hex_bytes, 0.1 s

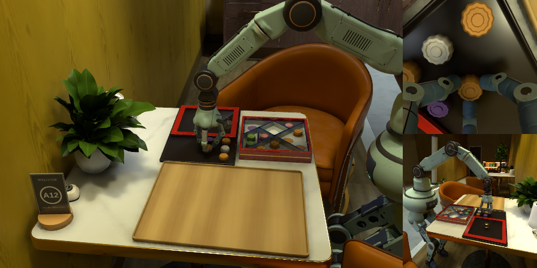R 6 763 1229, 0 100 0, -96 0 -29, 25, tips 0 -20 147, 18 11 147, -18 10 147. Base. Camera 1538, -1 50 86, 100 2 0

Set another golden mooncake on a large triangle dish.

8047FE7858008007F2EE1800800800800800800800800800800800800
